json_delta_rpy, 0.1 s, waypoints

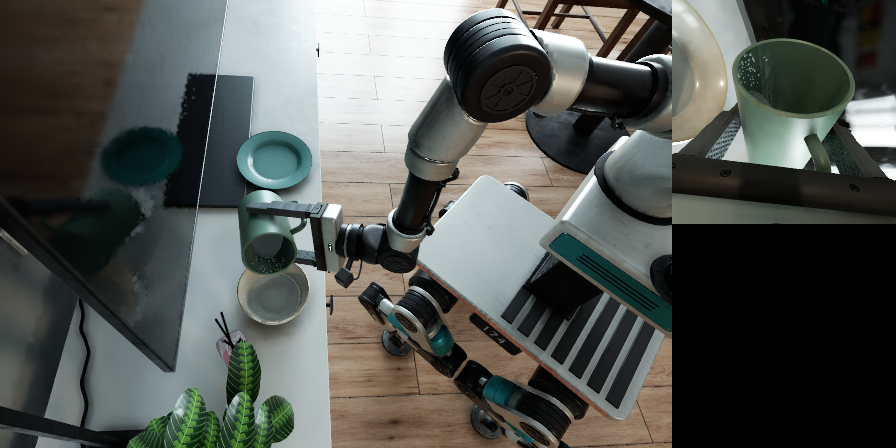R 495 435 136, 85 45 -27, 37 -15 92, 97. Camera 157 693 851, 29 -44 -85, -74 -67 10

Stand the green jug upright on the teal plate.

{"arm": {"position": {"x": 25.4, "y": -28.1, "z": 6.8}, "rotation": {"roll": 8.6, "pitch": 9.7, "yaw": -1.8}, "grip": 0.68}}
